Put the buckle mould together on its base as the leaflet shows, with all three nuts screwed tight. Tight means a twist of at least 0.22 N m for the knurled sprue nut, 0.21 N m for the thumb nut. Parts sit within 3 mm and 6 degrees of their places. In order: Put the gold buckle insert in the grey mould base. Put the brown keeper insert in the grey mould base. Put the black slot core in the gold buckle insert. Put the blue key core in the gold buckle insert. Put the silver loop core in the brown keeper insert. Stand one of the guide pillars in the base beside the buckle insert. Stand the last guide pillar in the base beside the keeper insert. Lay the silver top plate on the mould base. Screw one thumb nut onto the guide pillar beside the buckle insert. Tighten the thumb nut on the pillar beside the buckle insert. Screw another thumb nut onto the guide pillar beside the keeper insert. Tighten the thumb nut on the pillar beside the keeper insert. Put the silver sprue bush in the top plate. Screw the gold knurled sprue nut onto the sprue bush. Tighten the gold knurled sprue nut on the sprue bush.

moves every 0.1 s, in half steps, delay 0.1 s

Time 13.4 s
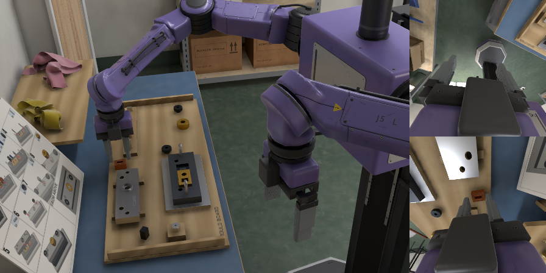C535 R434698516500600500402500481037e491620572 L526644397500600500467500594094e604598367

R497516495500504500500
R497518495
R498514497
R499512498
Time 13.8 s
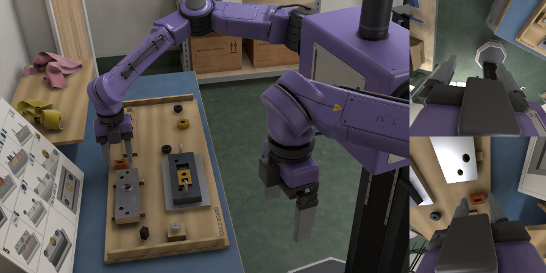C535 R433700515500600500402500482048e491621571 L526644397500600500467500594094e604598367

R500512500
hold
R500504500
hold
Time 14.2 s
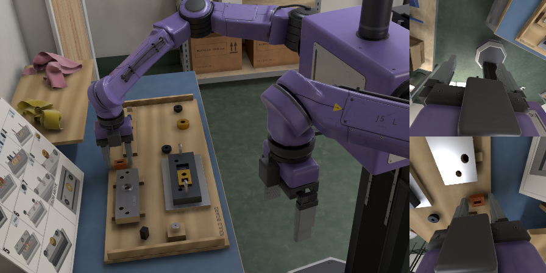C535 R433702515500600500402500482048e491622571 L526644397500600500467500594094e604598367

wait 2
R502500499500500500460
R500500500500500500460
R500500500500500500464e499510503
Re502506503
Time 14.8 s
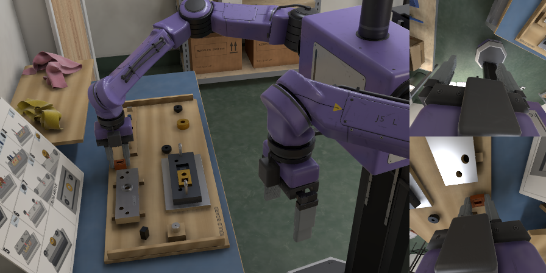C535 R433702515500600500402500482032e491622571 L526644397500600500467500594094e604598367

R501496502
R501490502
R501480502
R500470500
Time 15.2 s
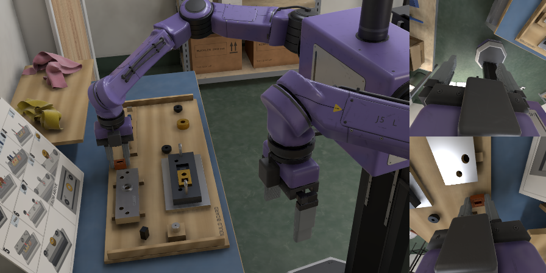C535 R433701515500600500402500482032e491622571 L526644397500600500467500594094e604599367

R500470500
hold
hold
hold
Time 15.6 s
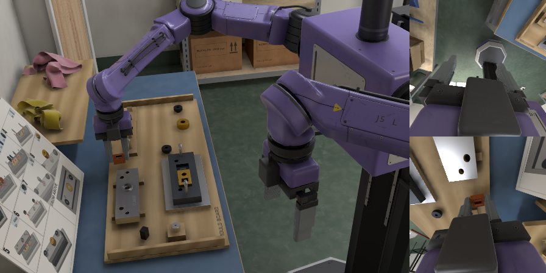C535 R433697515500600500402500482032e491620572 L526644397500600500467500594094e604599367

R506484499
R516470495
R537458488500502500500
R559456482e511478526
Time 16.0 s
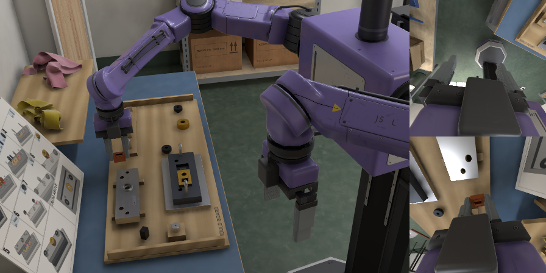C535 R434695515500600500402500482032e492619573 L526644397500600500467500594094e604599367

R582458473500504500500
R596464470500504500500
R605474466501504497500
R610482466501504497500
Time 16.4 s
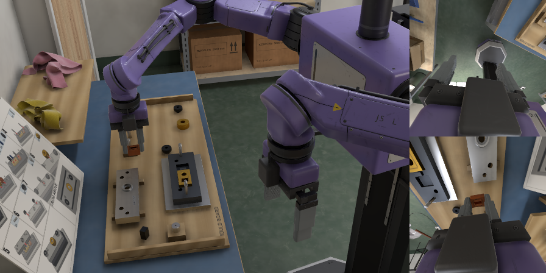C535 R447687510499600500401499484032e494614578 L526644397500600500467500594094e604598367

R611494468501504497500e510486513
R607504470499504498500e507492508
R592516474499504498500e503498505
R572524481e498502497
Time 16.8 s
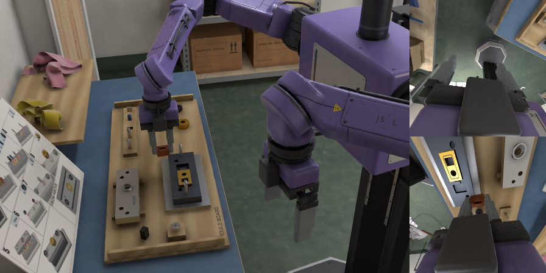C535 R467685504499600500401499487032e496610581 L526644397500600500467500594094e604598367

R546532487
R521532492
R505522497
hold
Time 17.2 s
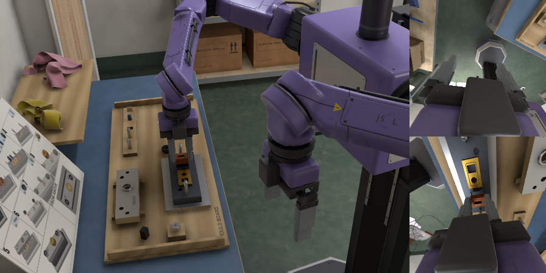C535 R477691502500600500401500488032e496611580 L526644397500600500467500594094e604598367

hold
hold
hold
R500508500500502500500
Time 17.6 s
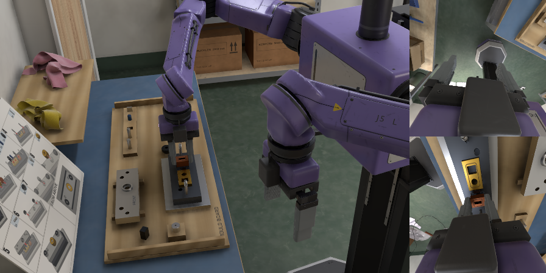C535 R477692502500600500401500488032e496611580 L526644397500600500467500594094e604598367

R498516501
R498518501
R500514500
R500508500
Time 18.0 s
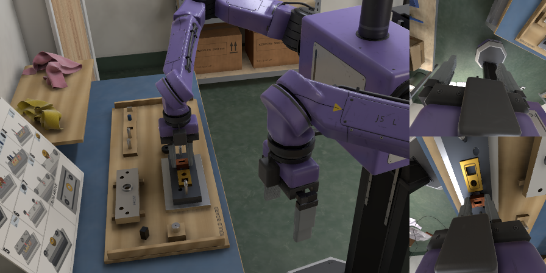C535 R477694502500600500401500489032e495612579 L526644397500600500467500594094e604598367

hold
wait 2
R500504500
R500508500
R501510502
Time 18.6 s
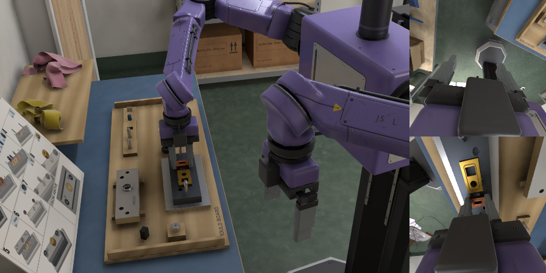C535 R477695502500600500401500489032e495613579 L526644397500600500467500594094e604598367

R501508502
hold
hold
R501504502500500500515
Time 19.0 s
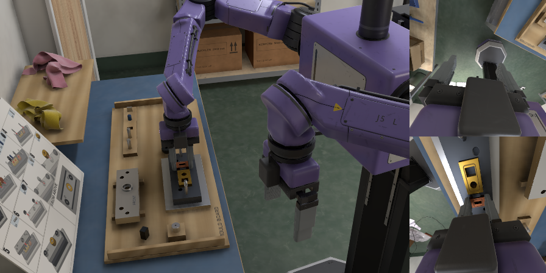C535 R477697502500600500401500489032e495613579 L526644397500600500467500594094e604598367

R500504500500500500505
hold
hold
R500498500
R500484500
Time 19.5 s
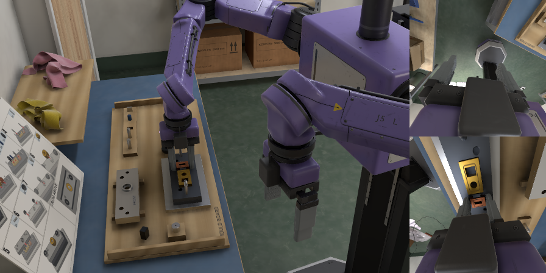C535 R477697502500600500401500489037e495613579 L526644397500600500467500594094e604598367

R497464495
R489446474500504500500e497480483
R480436449500508500500e489474458
R467444420500514500500e480474426
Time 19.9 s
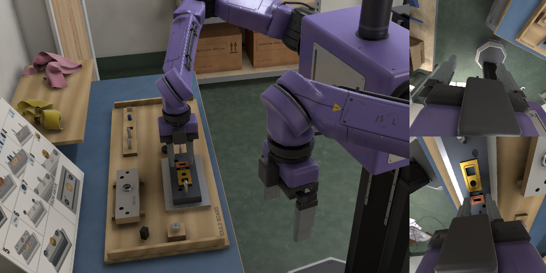C535 R476691501500600500401500490037e495611578 L526643397500600500467500594094e604598367

R459456401500516500500e478476402
R456474389500518500500e477488386
R456484385500520500500e483498383
R455496383500520500500e488510377
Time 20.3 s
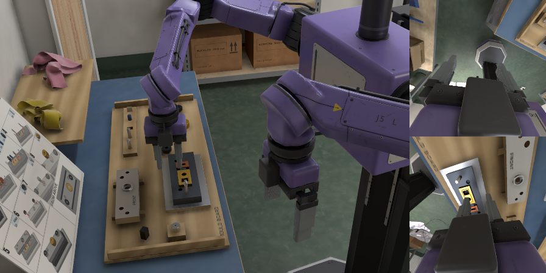C535 R469683484500600500400500499037e491607562 L526644397500600500467500594094e604598367

R455506383498520501500e496520375
R456518385498518501500e504536375
R457530391498518501500
R465542409499516503500
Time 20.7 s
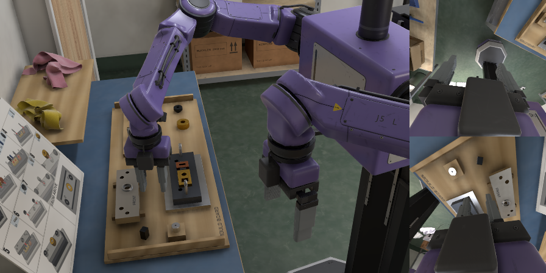C535 R461683463501600501401501512037e490610539 L526644397500600500467500594094e604598367

R475552433499512503500
R487550461
R493544483
R498528497
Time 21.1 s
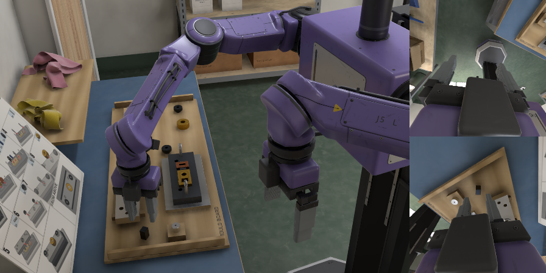C535 R456691449501600501402501520037e494619521 L526644397500600500467500594094e604598367

hold
R500502500498500501500
R498500501
hold
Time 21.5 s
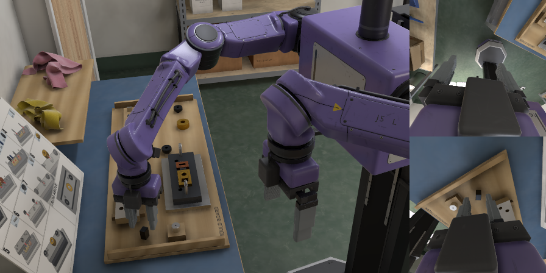C535 R456695448500600500402500520037e494621521 L526644397500600500467500594094e604598367

hold
hold
R500504500500514500500
R500510500500526500500
R500512500500534500500
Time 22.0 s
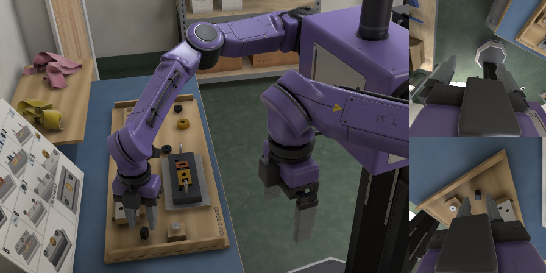C535 R456695448500600500403500524037e494621521 L526644397500600500467500594094e604598367

R498512501500534500500
R498514501500524500500
R500516500
R502516499e499514498
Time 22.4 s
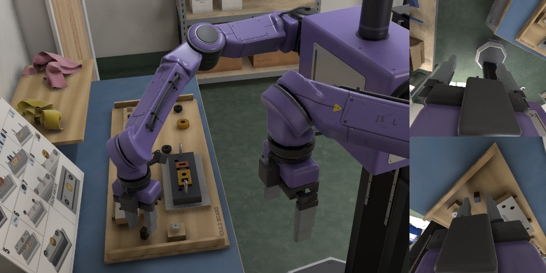C535 R455698448500600500409500542037e494621520 L526644397500600500467500594094e604598367

R500514500e498516501
hold
hold
R500500500
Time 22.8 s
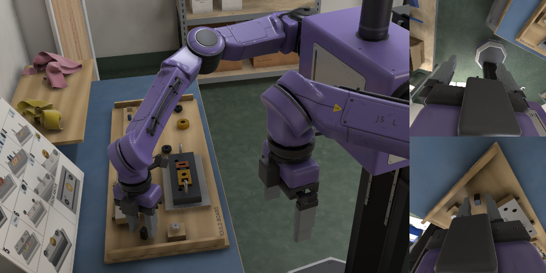C535 R455700448500600500409500542037e494623520 L526644397500600500467500594094e604598367

hold
hold
R500500500500500500463
hold
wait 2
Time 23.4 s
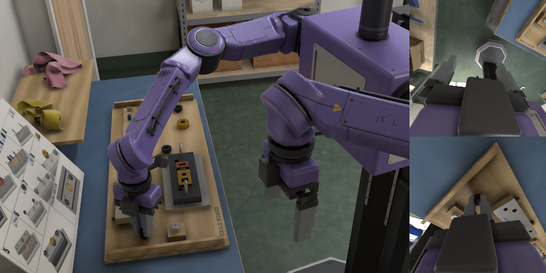C535 R455700448500600500409500542013e494623520 L526644397500600500467500594094e604598367

R500496500
R500490500
R500480500
R500470500
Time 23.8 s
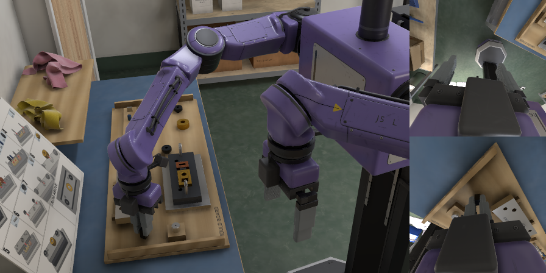C535 R455699448500600500409500542013e494623520 L526644397500600500467500594094e604598367

R500472500
R501482502
hold
R500498500
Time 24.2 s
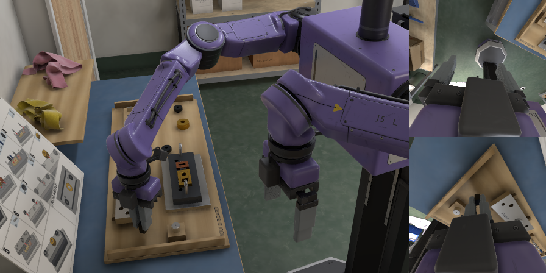C535 R455695448500600500409500542013e494620520 L526644397500600500467500594094e604598367

hold
hold
R503484505500502500500
R506466510500506500500
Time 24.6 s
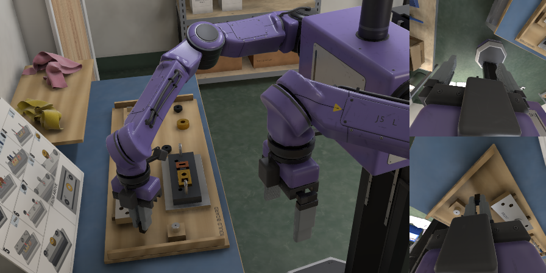C535 R455695448500600500409500542013e494620520 L526644397500600500467500594094e604598367

R515446526500518500500
R527436542500532500500
R542436568500552500500e491422584
R555444591502568499500e499416602
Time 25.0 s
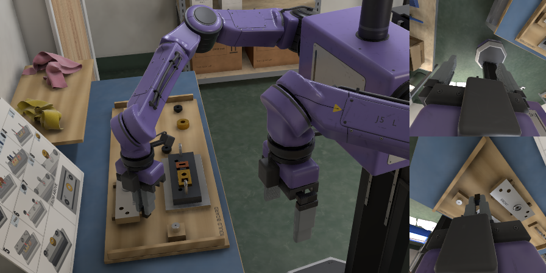C535 R459685453499600500416499554013e493612526 L526644397500600500467500594094e604598367

R566460605501582497500e508418609
R569476610501586497500e520422602
R569496606501584497500e526436592
R565514596501576497500e526450577
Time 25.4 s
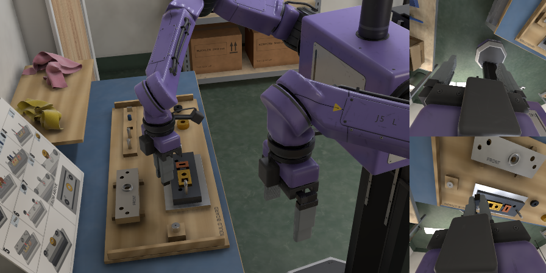C535 R470679472499600499452500588013e494597546 L526644397500600500467500594094e604598367

R552534576501560497500e518472554
R534546554501542497500e506492531
R516548532501524497500
R505540513
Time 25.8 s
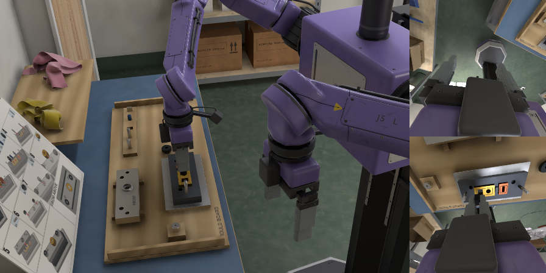C535 R478685485500600500486500599013e498590557 L526643397500600500467500594094e604598367

R500524504
hold
hold
hold
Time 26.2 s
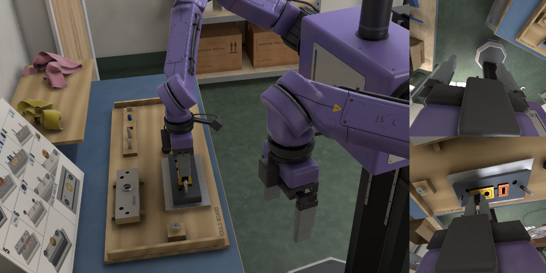C535 R479689486500600500488500599013e497592557 L526644397500600500467500594094e604598367

R500504500
R500508500
R500512500
R499512503
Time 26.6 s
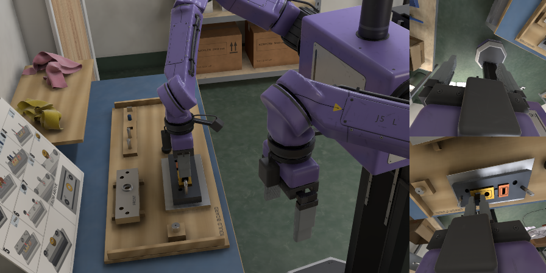C535 R479690486500600500488500599013e497592557 L526644397500600500467500594094e604598367

R499510503
hold
hold
hold
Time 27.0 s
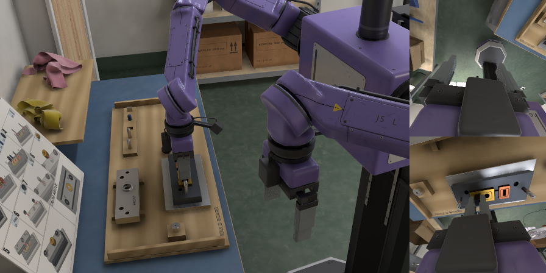C535 R478691486500600500488500599013e496593556 L526644397500600500467500594094e604598367

R502506499
R502512499
R502516499
R500516500
R500514500
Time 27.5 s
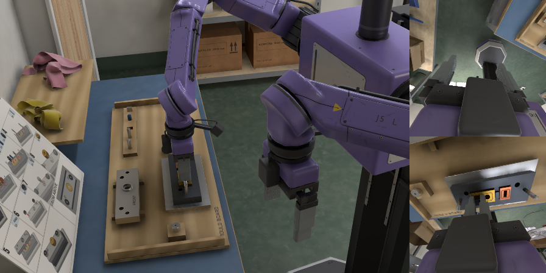C535 R479693486500600500488500599013e496593555 L526644397500600500467500594094e604598367

R499510503
R499506503
hold
hold
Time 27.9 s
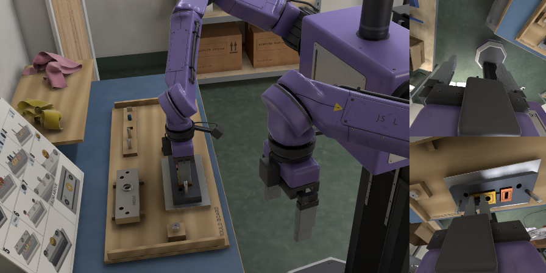C535 R479695486500600499488501599013e495594555 L526643397500600500467500594094e604598367

R499506503502500499514
R499506503501500502507
Re497506502
R500506500500500500500
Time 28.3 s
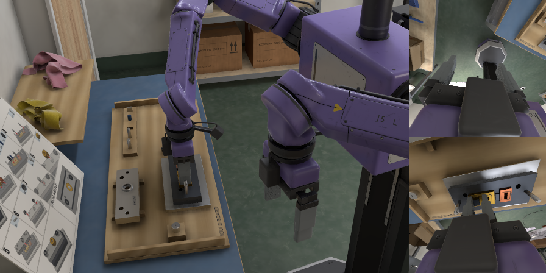C535 R478695487499600500488500599020e495594555 L526644397500600500467500594094e604598367

R500502500
R500488500
R498470504
R486450527
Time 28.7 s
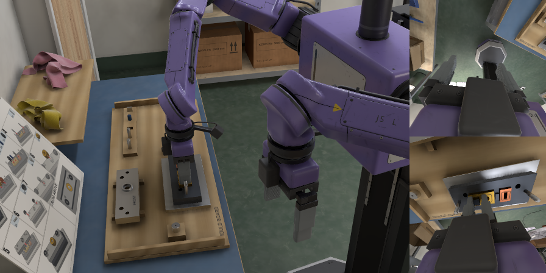C535 R478694487500600500488500599020e495594556 L526644397500600500467500594094e604598367

R474442555
R459448584e523494586
R448460602e525506594
R442474610e525516594
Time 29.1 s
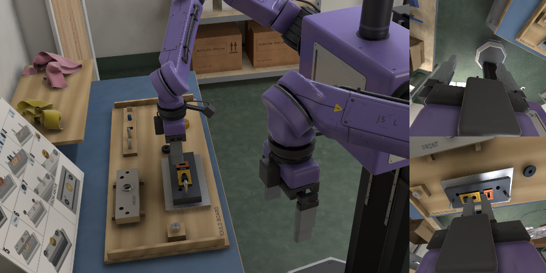C535 R473684497500600500488500599020e499591565 L526644397500600500467500594094e604598367

R440482611e527520586
R441490613e528524579
R444496614e527530574
R443498617e528532567
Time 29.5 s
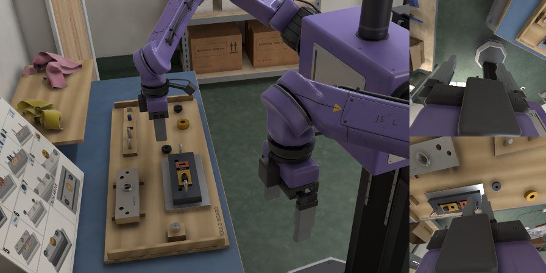C535 R462681517500600499488501599020e504595582 L526644397500600500467500594094e604598367

R441502618e525532559
R441506618e525530550
R440510616e521534543
R442516615e517536537
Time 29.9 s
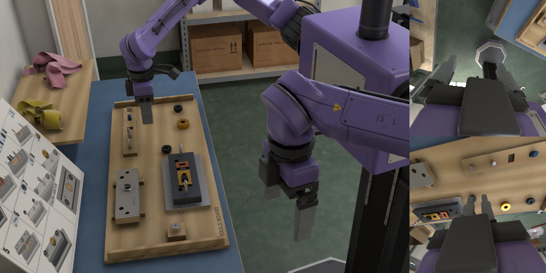C535 R452681538500600499488501599020e508600594 L526643397500600500467500594094e604598367

R443520617e513534530
R444526614e508532521
R447530607
R454538592
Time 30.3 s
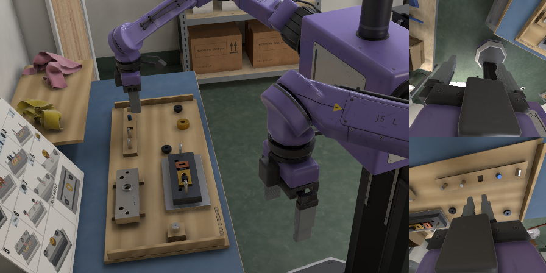C535 R441685559500600499488501599020e511607600 L526644397500600500467500594094e604598367

R462542571
R475544545
R487540521
R494526506
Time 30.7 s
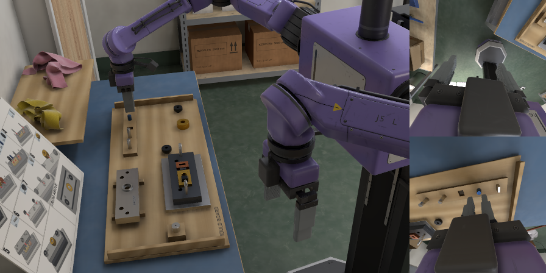C535 R435693571501600500488500599020e510611600 L526644397500600500467500594094e604598367

hold
hold
hold
R501508502500500500509
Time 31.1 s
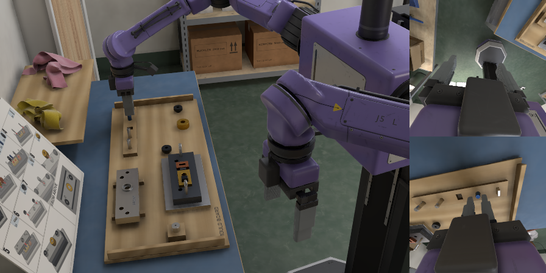C535 R435695571500600500488500599020e509611599 L526644397500600500467500594094e604598367

R499514503
R499518503
R499516503
R500514500
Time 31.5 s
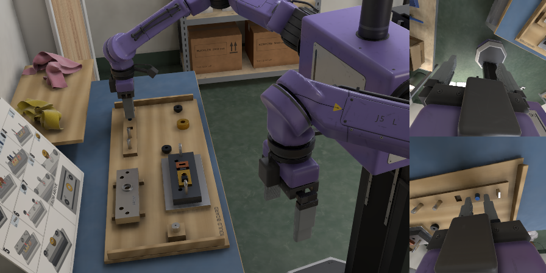C535 R434698572500600500488500599029e508612599 L526644397500600500467500594094e604598367

R500512500
R502508499
R500504500
hold
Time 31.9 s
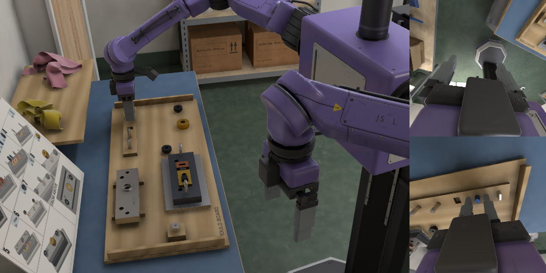C535 R435700572500600500488500599029e508613598 L526644397500600500467500594094e604598367

R500500500
hold
R500500500500500500472
hold
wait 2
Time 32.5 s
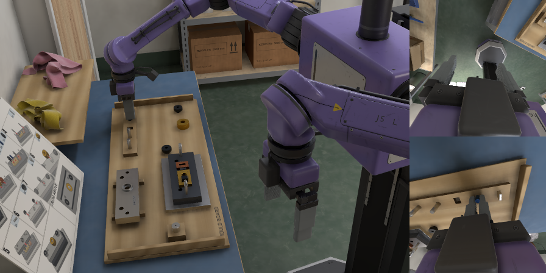C535 R434700572500600500488500599011e508613598 L526644397500600500467500594094e604598367

R500498500
R500492500
R500486500
R500476500
R500472500
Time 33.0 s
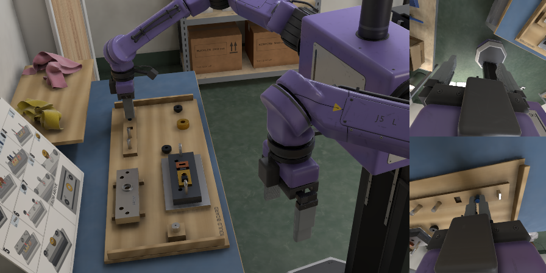C535 R434698572500600500488500599011e508612598 L526644397500600500467500594094e604598367

R500478500
R502490499
hold
hold
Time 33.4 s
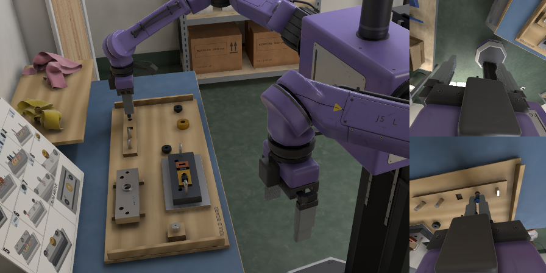C535 R434695571500600500488500599011e509611599 L526644397500600500467500594094e604598367

hold
R503484494500496500500e506502506
R508466486500492500500
R518452464500480500500
R529448439500466500500
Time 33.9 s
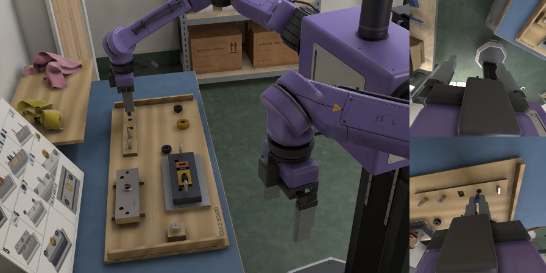C535 R435691570500600500485500599011e510611600 L526644397500600500467500594094e604598367

R544452412500452500500
R554458394500442500500e502482496
R561466383500434500500e496482489
R564474379499430498500e489480481
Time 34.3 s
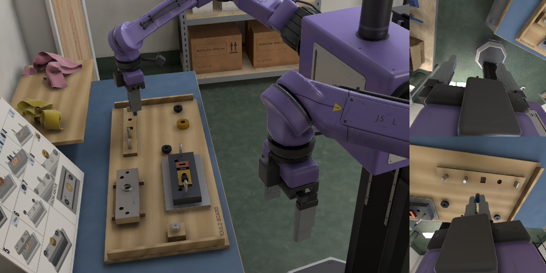C535 R443683554499600500456500590011e511607600 L526644397500600500467500594094e604598367

R567480377499430498500e481480472
R570486378499430498500e476478463
R573490379500430500500e473480458
R575494378499430498500
